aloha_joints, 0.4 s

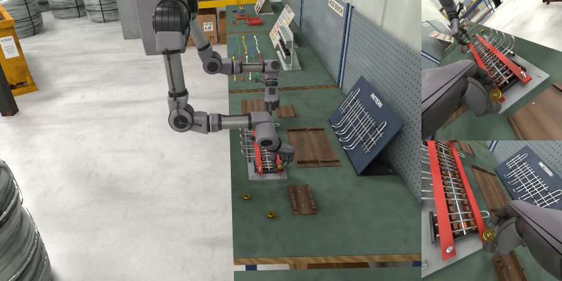R joints -5 6 93 32 -62 -49, 419 -238 66, 0 -1 -100, 75 66 0, 31, tips 15 24 124, 23 70 126, 5 69 125, -12 42 56, -28 40 52. L joints 14 7 72 42 -93 -99, 428 228 67, 0 1 -100, 13 99 1, 31, tips 15 -23 124, 22 -68 126, 5 -68 125, -12 -42 56, -28 -39 51. Torso joints 709. Base. Camera 213 -1455 955, -5 85 -52, 100 1 -7
[0.250, 0.115, 1.264, 0.738, -1.626, -1.730, 0.32, 0.015, -0.023, 0.124, 0.022, -0.068, 0.126, 0.005, -0.068, 0.125, -0.012, -0.042, 0.056, -0.028, -0.039, 0.051, -0.080, 0.105, 1.626, 0.564, -1.078, -0.847, 0.32, 0.015, 0.024, 0.124, 0.023, 0.070, 0.126, 0.005, 0.069, 0.125, -0.012, 0.042, 0.056, -0.028, 0.040, 0.052, 0.709, 0.000, 0.000, 0.000]

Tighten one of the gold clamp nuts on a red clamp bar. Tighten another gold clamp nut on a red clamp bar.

[-0.011, 0.115, 1.567, 0.652, -1.179, -1.020, 0.38, 0.015, -0.021, 0.124, 0.023, -0.073, 0.125, 0.005, -0.072, 0.125, -0.011, -0.040, 0.065, -0.027, -0.038, 0.058, 0.160, 0.160, 1.376, 0.802, -1.529, -1.570, 0.38, 0.015, 0.021, 0.124, 0.023, 0.072, 0.125, 0.005, 0.072, 0.125, -0.012, 0.040, 0.065, -0.027, 0.038, 0.058, 0.709, 0.000, 0.000, 0.000]
